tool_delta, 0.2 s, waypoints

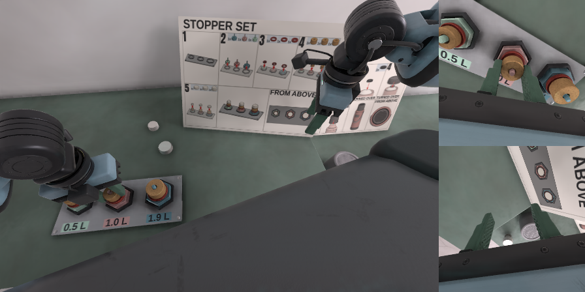R 237 340 301, 0 100 0, 33 0 95, 60. L -252 402 127, 0 100 0, 93 0 36, 32. Base. Camera 459, 0 84 54, 100 0 0

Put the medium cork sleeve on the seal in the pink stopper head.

R500500500 L500500504500500500492
